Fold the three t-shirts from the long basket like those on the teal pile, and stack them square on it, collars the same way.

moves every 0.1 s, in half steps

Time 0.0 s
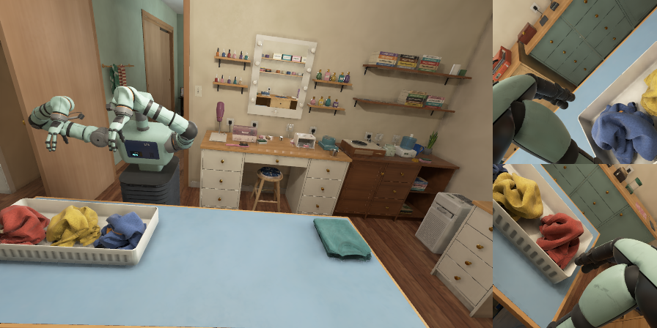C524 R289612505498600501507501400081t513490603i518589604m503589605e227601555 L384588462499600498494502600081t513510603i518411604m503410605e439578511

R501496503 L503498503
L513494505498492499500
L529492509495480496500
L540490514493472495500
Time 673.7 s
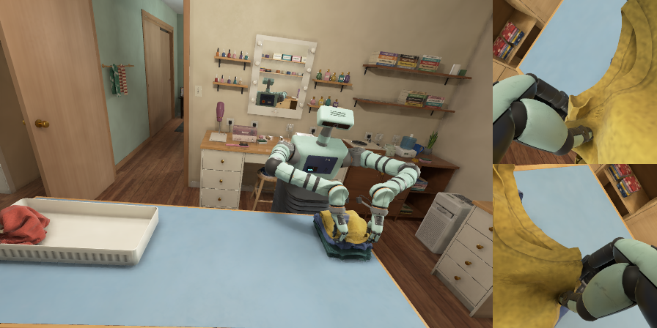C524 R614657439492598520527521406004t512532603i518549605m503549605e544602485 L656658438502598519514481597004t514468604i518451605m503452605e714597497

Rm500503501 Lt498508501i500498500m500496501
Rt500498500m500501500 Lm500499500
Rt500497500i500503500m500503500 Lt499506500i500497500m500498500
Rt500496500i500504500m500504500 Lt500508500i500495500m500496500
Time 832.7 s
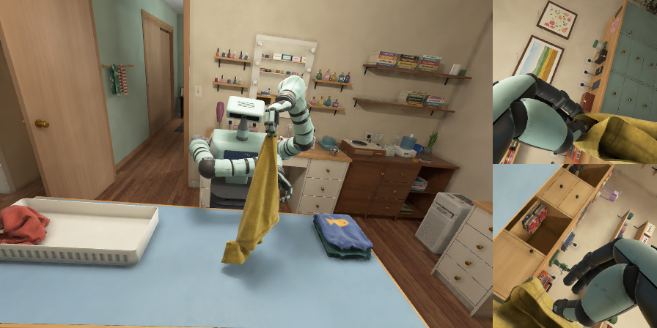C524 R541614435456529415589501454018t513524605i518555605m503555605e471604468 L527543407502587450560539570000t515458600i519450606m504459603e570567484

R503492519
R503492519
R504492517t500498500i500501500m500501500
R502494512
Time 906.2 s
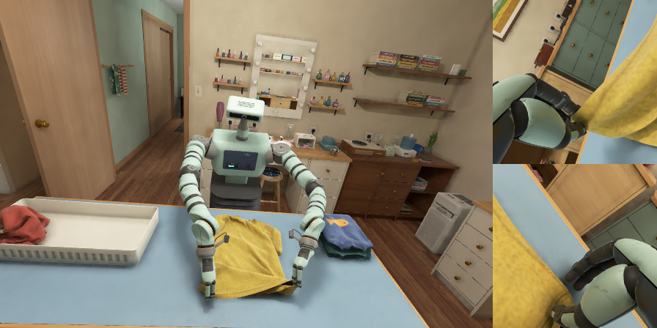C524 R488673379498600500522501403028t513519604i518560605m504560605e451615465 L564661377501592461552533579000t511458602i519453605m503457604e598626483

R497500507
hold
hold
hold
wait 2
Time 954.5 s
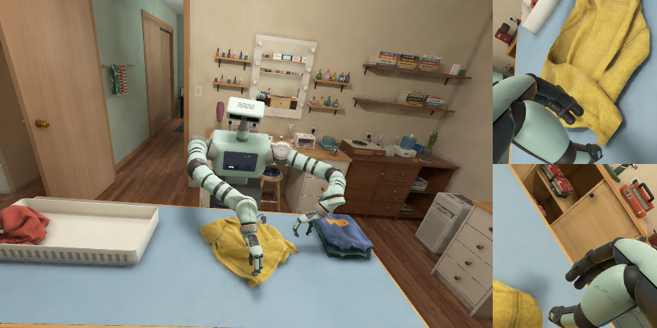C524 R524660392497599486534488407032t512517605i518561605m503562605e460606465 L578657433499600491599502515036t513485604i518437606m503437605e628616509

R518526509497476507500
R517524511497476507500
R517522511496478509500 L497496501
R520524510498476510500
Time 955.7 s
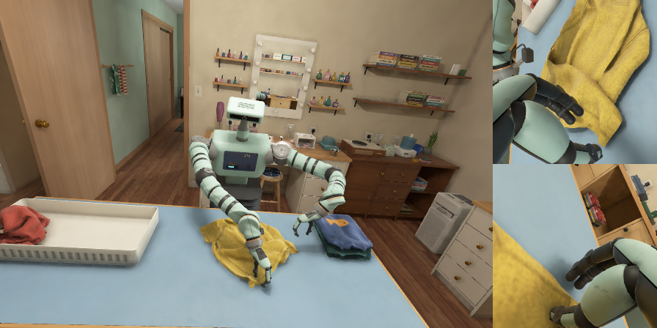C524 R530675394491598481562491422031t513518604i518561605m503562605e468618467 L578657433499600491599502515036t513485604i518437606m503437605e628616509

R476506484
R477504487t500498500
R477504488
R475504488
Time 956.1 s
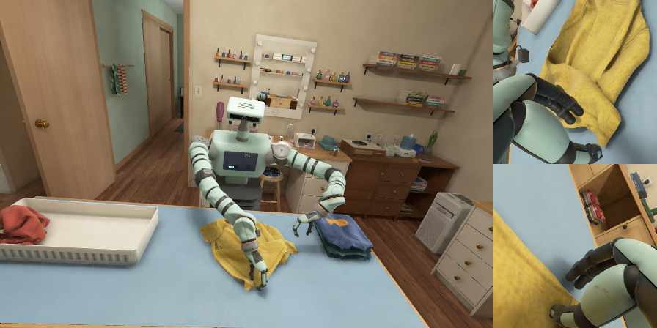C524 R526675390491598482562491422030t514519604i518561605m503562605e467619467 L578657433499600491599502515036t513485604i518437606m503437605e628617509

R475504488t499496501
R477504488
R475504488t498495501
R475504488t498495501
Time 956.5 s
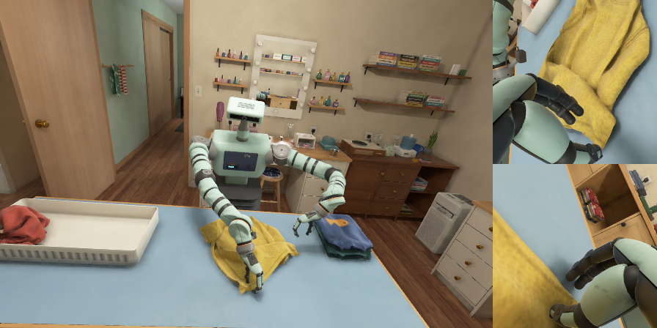C524 R522675387491598482562491422030t514519604i518561605m503562605e467620467 L578657433499600491599502515036t513485604i518437606m503437605e628617509

R477504488t498495501
R480504492t498495501
Rt498495501
hold
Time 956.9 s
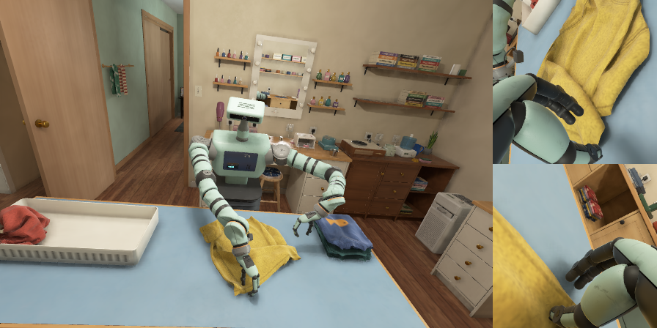C524 R519675385491598482562491422031t513518605i518561605m503562605e468620468 L578657433499600491599502515036t513485604i518437606m503437605e628617509

hold
hold
Rt499495500
R490500503498498499500 L495498496500498500500t500499500i500501500
R485490505 L488502487498492499500
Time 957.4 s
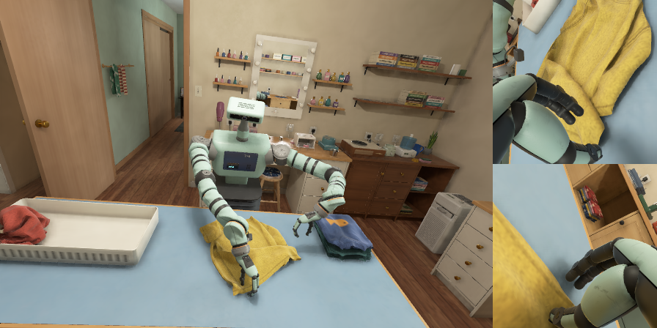C524 R518675384491598481562491422033t512516605i518561605m503562605e467620468 L578658432499600491599502517035t513485604i518437606m503437605e628617508

R484480507500496500500 L485502479498490499500m500501500
R483472506500494500500t500499500 L485502479498490499500
R478472506498494499500t501503500 L485504483496488499500e491502485
R471474508497494501500e464482492 L484506485494488498500
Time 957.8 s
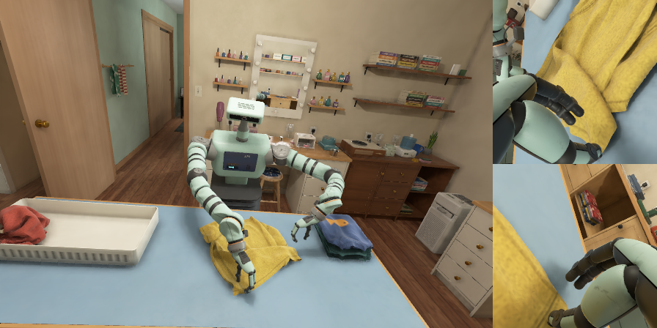C524 R514671384492598480565490425035t512515605i518561605m503562605e459617465 L575659427501599490597502526034t513484604i518438606m503438605e626617506

R465474505497492503500t501503500 L484506487494488500500
R464474503497490503500 L482508486496488500500
R471484503 L486506488496492499500
R486492503500498500500
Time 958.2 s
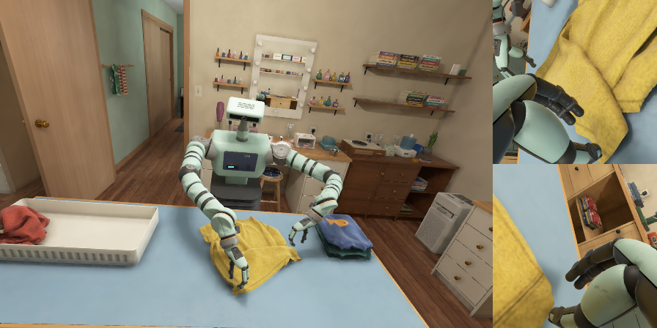C524 R508667384491597478569490429033t512516605i518561605m503562605e450614464 L572661423502599487595502532034t513484604i518438606m503438605e624618504

hold
hold
hold
hold
R496496505
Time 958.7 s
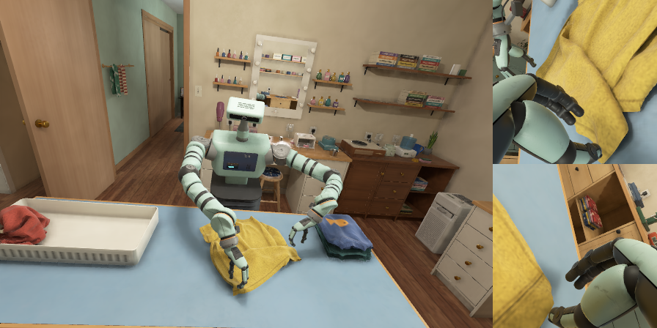C524 R508667384491597478570490429033t512517605i518561605m503562605e450614464 L572661423502599487595502532034t513484604i518438606m503438605e624618504

R495496507
hold
hold
R498502499503510499500t500501500 L501508498500502500500
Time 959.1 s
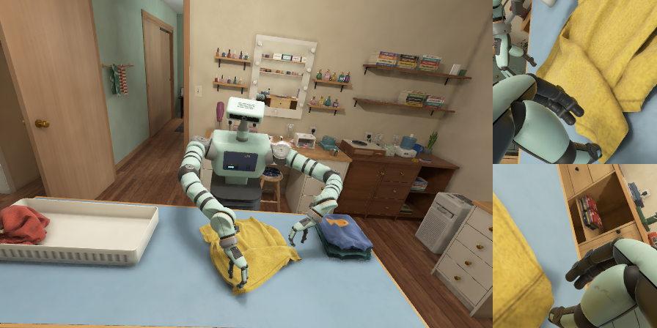C524 R508667384491597478570490429033t512517605i518561605m503562605e450613464 L572661423502599487595502532034t513484604i518438606m503438605e624618504

R500508496503522497500 L502520494500504500500
R500510496503526497500m500499500 L502522490500504500500
R500510496504526495500t500501500i500499500 L502522490500504500500
R498510495504528495500 L503520493500504500500
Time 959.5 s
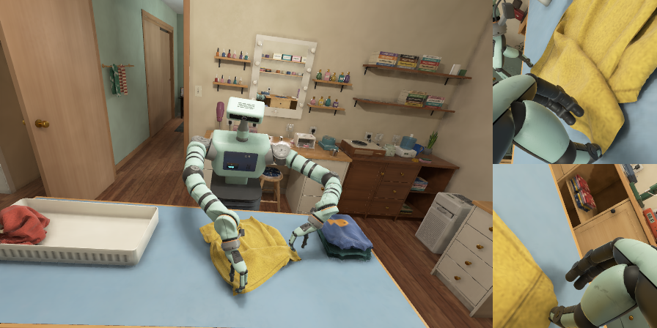C524 R509669383490598483555491417031t512517605i518561605m503561605e456615465 L573666421501599487596503529034t513484604i518438606m503438605e623622503

R499512497503526497500 L502520494498504499500
R499510502503514499500 L501518496
R497510503500504500500 L500516500
R496510505 L497516501501500498500
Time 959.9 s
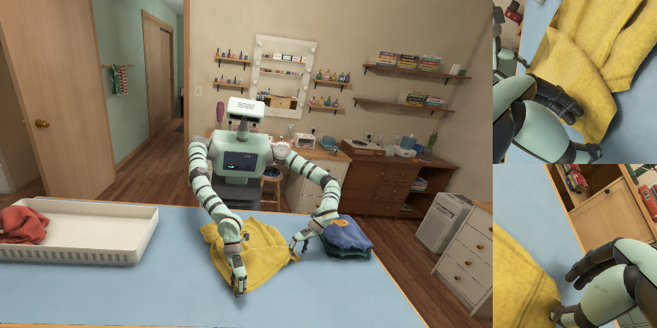C524 R509673381490599486544492411030t512518605i518560605m503561605e461617466 L574671420501599486596503527034t513484604i518438606m503438605e622625502

R497510507 L497516503
R497510507 L497514503
R497510507 L497514501
hold
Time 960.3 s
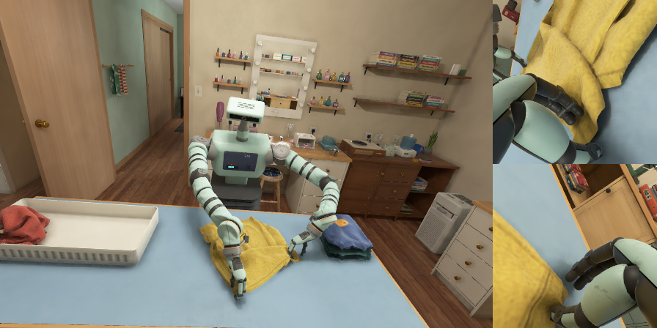C524 R509675382489598486545492411030t512518605i518560605m503561605e462618466 L574675420502599486596502527034t513484604i518438605m503438605e621627502

R496504505t501500500 L499504502
hold
Rt502499500
Rt502498500
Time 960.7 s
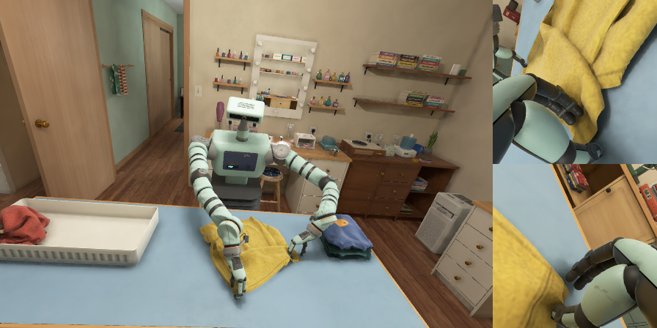C524 R509675382489598486544492411029t512519604i518560605m503561605e463619466 L574675420501599486596503527034t513484604i517438605m503438605e621627502

R497506503502500501500
R498506506504500501500
R499506508504500501500
R498508506t502499501i500498500m500498500 L500504500t500498500i500503500m500502500
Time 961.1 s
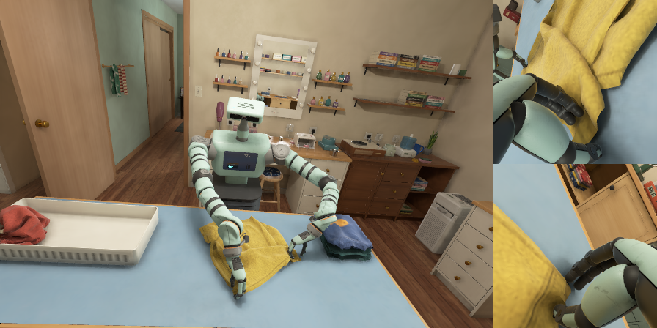C524 R509676383488599489545495411027t511521603i518560605m503561605e465619467 L574675420501599486596503527034t513484604i517438605m503438605e621627502

R498506506502500501500t502499501m500499500 Lt500497500i500502500m500501500
Rt502506500i500494499m500497500 Lt500491499i500506499m500503500
Rt503513497i500489497m500495499 Lt500499500i500501500m500500501
Rt503516496i500488497m500494499 Lt500494499i500505500m500502500
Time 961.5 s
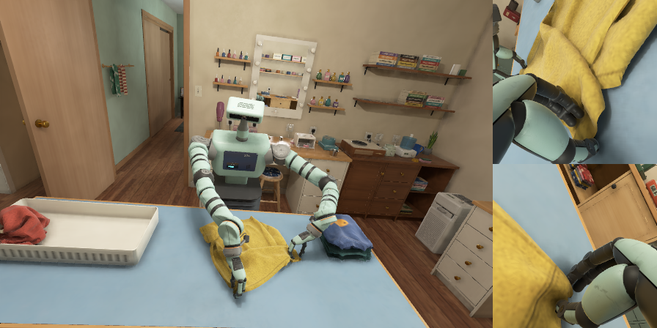C524 R509676383488599490544496411013t512529602i518552604m503557604e466619467 L573675420501599486596503527027t513479604i517440605m503440606e620627501

Rt503514496i500491498m500494499 Lt500500501i500501500m500502500
Ri500494499m500495499 Lt500499500
Rt501505499i500496499 Lt500493498i500506499m500504499
Rt501501500i500498500m500499500 Lt500499500i501500500m500501500
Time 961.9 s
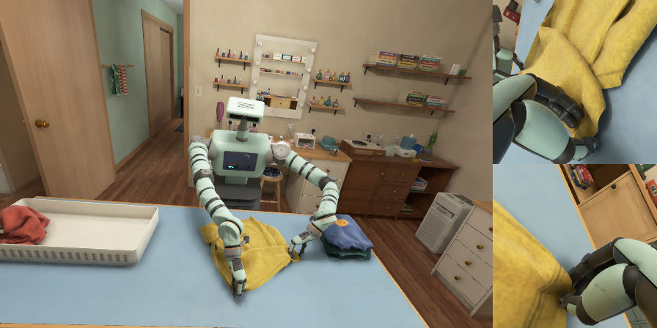C524 R509676383488599489544496410003t512534601i518548603m503551603e466619467 L573675420501599486596503527020t513475603i517442605m503443605e621627501

Rt501502500i499497499m500499500 Lt500494498i500504499m500502499
Rt501503500 Lt501489497i500508499m500504499
Rt502505499i500495499m500498500 Lt501484495i500511498m500505498
R496502505t502509497i500493498m500496499
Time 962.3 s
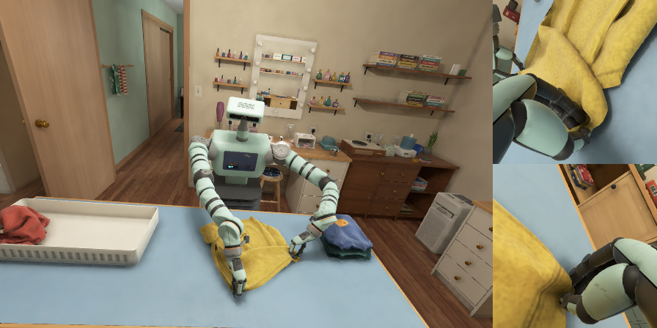C524 R509676383488599489544496411003t512534602i518548604m503551604e466619467 L574675420501599486596502527003t514463600i517449603m503447603e621627501

Rt502510496i500492497 Lt501492497i500507498m500504499
Ri499491497m500496499 Lm500504500
Rt502510496
Lt500494498i500506498m500503499
Rt502511496i500491497 L499502502i500507498m500504499
Rm501497499 Lt500493498
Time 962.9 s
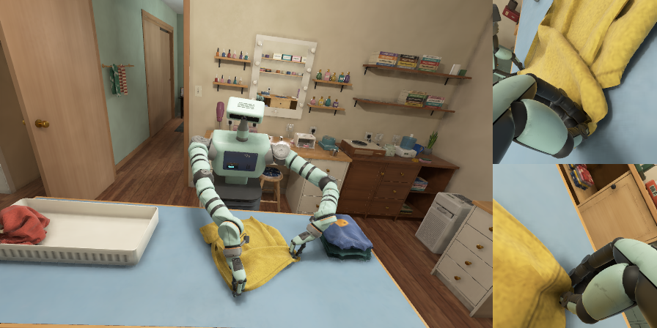C524 R509676383488599489544496411001t513535602i518548604m504549604e466619467 L574675420502599486596502527000t514462601i518450603m503450604e621627501

Ri500490497
Rt502512496m500496499 Li500508498
Ri499490496 Lt501492497m501504499
Ri499490496
Rt502513495i499489496m500495498 Li499508497m500505498
R496502505 L500500500500500500500t500491496i499509497
R493490506498500499500m501495498 L497490497500494500500
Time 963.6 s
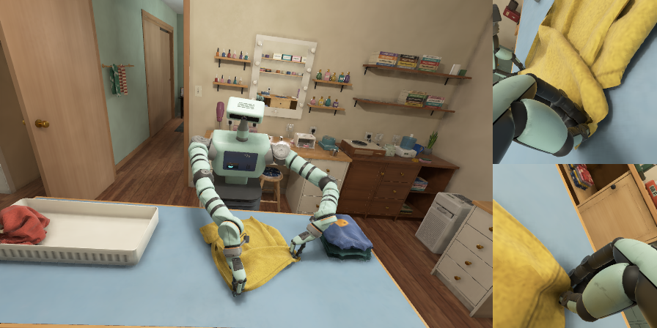C524 R509676383488599489544496411001t512534603i517548605m503548604e466619467 L574675420501599486596503528000t514462601i517450604m503451604e621627502

R493476508 L495476491499488502500
R489466511497500497500t502514494i500488495 L491464490499486504500t501490496
R488462513t502511496i500490496m500496499 L490462494499486504500
R488462513496500499500t501510497i500491497m500497499e478474495 L491464494497486501500
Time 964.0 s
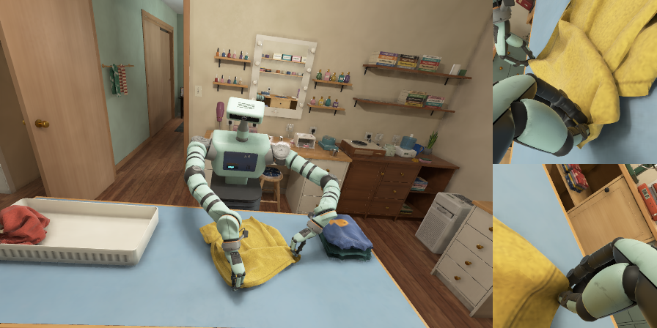C524 R508669384489599487544493411001t513534603i518547605m504547605e456614465 L573669417501599486592505538000t514462601i517450604m503451604e621624501

R491464511t501508497i499493497 L493464491497484503500m501505498
R492464510498498499500t500505499i499495499m500499500 L493466491499486504500
R493468508497498497500 L493470491499488504500
R493480506499500497500 L493480495499492502500
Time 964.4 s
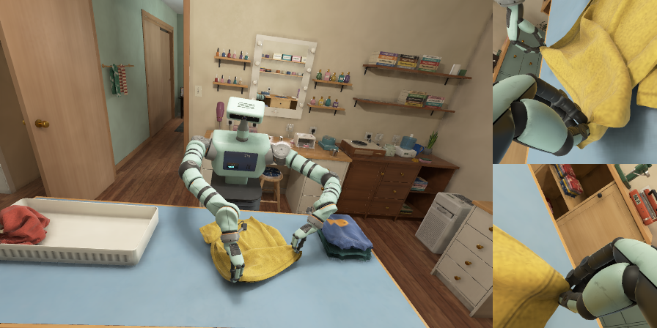C524 R506663384490598484545490411000t512534604i518547606m504546604e451608464 L572662415500599484588508547000t514462602i517450604m504451604e621621501

Rt501506498i500494498m500499500 L497492501
Ri500493498
R499496504
hold
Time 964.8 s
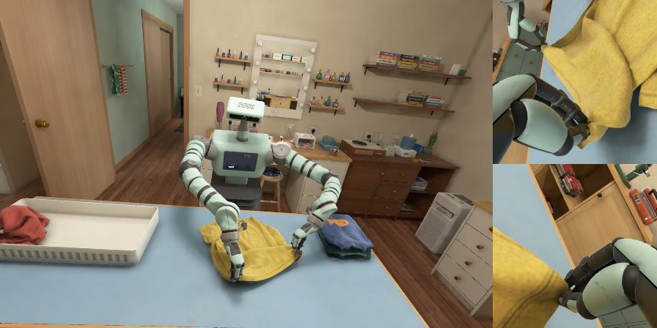C524 R506662385490598485545491411000t512534604i518546606m504545604e451608464 L572662415500599485587508548000t514462602i517450604m504451604e621621501

Rm500499500
L497496503
hold
Rt501507498
hold
L497498503
hold
R490490509i499493497m500499499 L496490500500496500500
R477476519499500497500 L489474496497490501500
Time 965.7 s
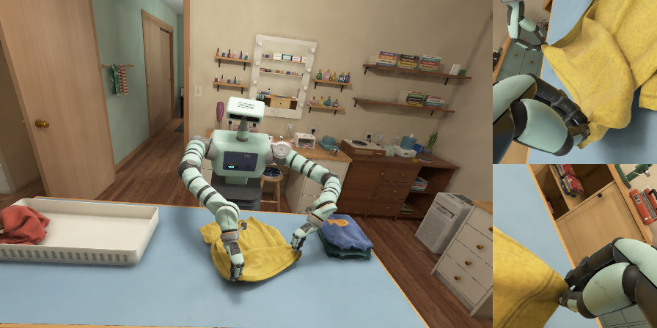C524 R506662385490598485545491411000t512534604i518546606m504544604e449607464 L571661415500599485587508549000t514462602i517450604m504451604e621620501

R467466528498500495500 L483464493497488503500
R464462531498498495500t501508497i499492497m500499500 L483462493497488503500
R466464530500498494500t501510497i499491497 L483464493495488502500
R467464528t502511496i499489496m500498500 L484464491495486502500
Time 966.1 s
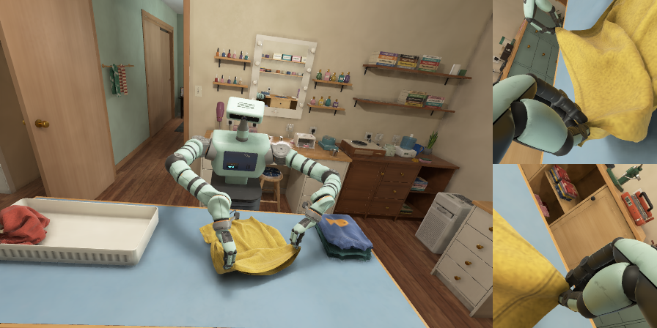C524 R499655390494598483545487412000t512535604i518547606m504543604e436601465 L568654413500598482582511557000t514462601i517450604m504451604e621617500

R467462528500500496500t502513495i499488495m500498499 L484464491497486503500
R467462528500500494500t502515494i498486495m500497499 L483462493497488503500
R467464528t502517493i498485494 L483464493497488503500
R467464528500498496500m500498499e462478515 L483462493497488503500e492480488
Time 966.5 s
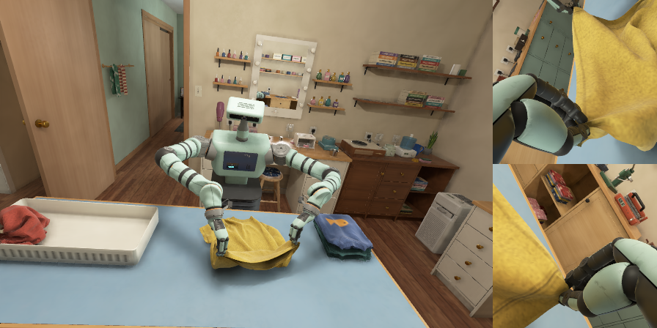C524 R492647396497598483544486412000t512536604i518547606m503541603e425597468 L566646411499598479575514564000t514462601i517450604m504451604e620613498

R471460529500498496500m500498499 L483460500497488503500
R478454534t503516493 L485454509497490501500
R483448536m501497499 L489450517497492501500
R484448534 L490448520497494501500
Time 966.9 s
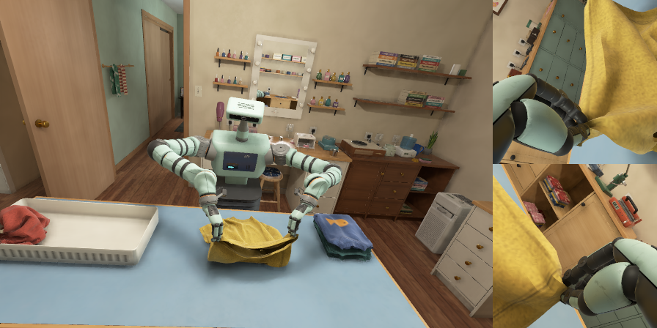C524 R487638403500598482545484412000t512538603i521546606m503541604e416590473 L563637412500597477570516570000t514462601i517450604m504451604e620607498

R484448534 L490448520499494502500
R482450534 L491450518499492502500
R482450534 L489450517497492501500
R482448534 L489450517497494501500
